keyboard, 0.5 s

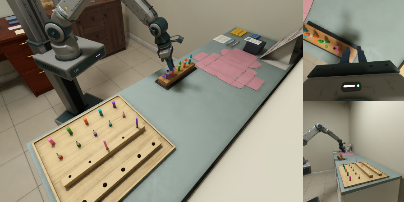R 121 511 729, 37 93 -9, -23 0 -97, 22. Camera 657, 1 73 68, 100 -2 0

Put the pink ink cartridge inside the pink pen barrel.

> a66 f1 s102 e12
